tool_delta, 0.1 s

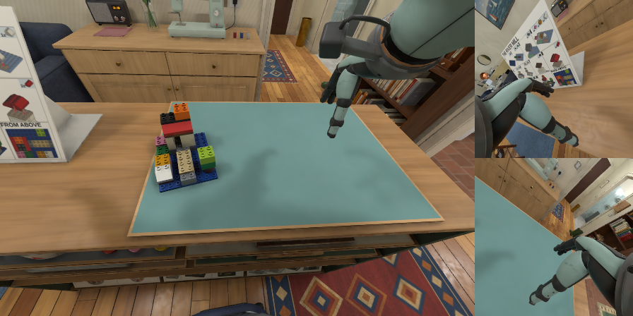R 166 169 248, 0 100 0, 24 0 97, 81, tips 13 -11 103, 18 88 105, 3 90 105. L -357 197 139, 0 100 0, 74 0 -67, 81, tips 13 11 103, 18 -89 104, 3 -90 105. Base. Head -9 32. Camera 348, 4 77 64, 100 -5 0

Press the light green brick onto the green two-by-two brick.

R498501499500500501499t500500501i500501500m500501500 L500500500t500500501i500500500m500500500 B500500500
